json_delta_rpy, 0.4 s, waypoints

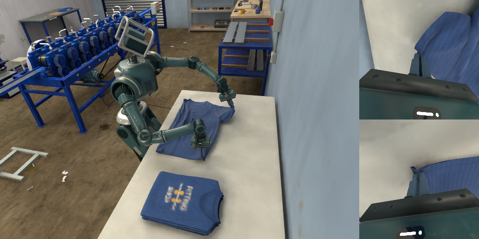R 533 -319 844, 7 -1 -100, -100 0 -7, 5. L 657 173 882, 41 -1 -91, -91 0 -41, 3. Base. Camera 737 -1296 1817, -26 77 -58, 96 27 -7

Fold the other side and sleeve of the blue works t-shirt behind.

{"right": {"position": {"x": -7.1, "y": -0.2, "z": 7.5}, "rotation": {"roll": 0.3, "pitch": -4.6, "yaw": 0.0}, "grip": 0.06}, "left": {"position": {"x": -24.9, "y": 0.5, "z": 39.6}, "rotation": {"roll": 0.2, "pitch": 4.8, "yaw": 0.0}, "grip": 0.00}}
